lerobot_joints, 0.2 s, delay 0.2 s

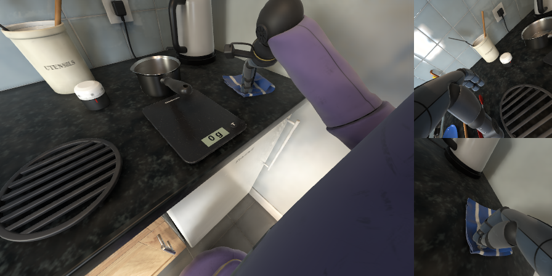R joints 9 15 6 113 -11 -94 42, 441 -407 18, 0 0 -100, 65 -76 0, 0, tips 17 39 106, 26 40 107, 7 40 107. L joints 100 34 -101 122 -126 82 -87, 456 104 183, 0 0 -100, -100 0 0, 83, tips 17 11 104, 26 -92 107, 7 -92 107. Torso joints 431. Head -40 48. Camera 205 -51 247, 51 -43 -74, -64 -77 0
{"right_j1.pos": 8.7, "right_j2.pos": 15.3, "right_j3.pos": 5.8, "right_j4.pos": 113.2, "right_j5.pos": -10.9, "right_j6.pos": -93.7, "right_j7.pos": 42.3, "right_grip.pos": 0, "right_thumb_x.pos": 16.8, "right_thumb_y.pos": 39.1, "right_thumb_z.pos": 105.9, "right_index_x.pos": 26.3, "right_index_y.pos": 40.1, "right_index_z.pos": 106.8, "right_middle_x.pos": 7.2, "right_middle_y.pos": 40.2, "right_middle_z.pos": 106.8, "left_j1.pos": 100.3, "left_j2.pos": 33.7, "left_j3.pos": -100.6, "left_j4.pos": 121.8, "left_j5.pos": -125.6, "left_j6.pos": 81.5, "left_j7.pos": -86.8, "left_grip.pos": 100, "left_thumb_x.pos": 16.8, "left_thumb_y.pos": 10.8, "left_thumb_z.pos": 104.2, "left_index_x.pos": 26.3, "left_index_y.pos": -91.8, "left_index_z.pos": 106.6, "left_middle_x.pos": 7.2, "left_middle_y.pos": -91.8, "left_middle_z.pos": 106.6, "t1.pos": 430.6, "pan.pos": -39.9, "tilt.pos": 47.9}

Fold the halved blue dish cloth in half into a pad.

{"right_j1.pos": 7.1, "right_j2.pos": 16.4, "right_j3.pos": 6.6, "right_j4.pos": 114.3, "right_j5.pos": -8.1, "right_j6.pos": -92.3, "right_j7.pos": 40.0, "right_grip.pos": 0, "right_thumb_x.pos": 20.7, "right_thumb_y.pos": 69.3, "right_thumb_z.pos": 89.9, "right_index_x.pos": 26.3, "right_index_y.pos": 20.2, "right_index_z.pos": 92.6, "right_middle_x.pos": 7.2, "right_middle_y.pos": 28.2, "right_middle_z.pos": 99.6, "left_j1.pos": 100.3, "left_j2.pos": 33.7, "left_j3.pos": -100.6, "left_j4.pos": 121.8, "left_j5.pos": -125.6, "left_j6.pos": 81.5, "left_j7.pos": -86.9, "left_grip.pos": 100, "left_thumb_x.pos": 16.7, "left_thumb_y.pos": 10.8, "left_thumb_z.pos": 104.2, "left_index_x.pos": 26.3, "left_index_y.pos": -91.8, "left_index_z.pos": 106.6, "left_middle_x.pos": 7.2, "left_middle_y.pos": -91.8, "left_middle_z.pos": 106.6, "t1.pos": 430.5, "pan.pos": -39.9, "tilt.pos": 47.9}
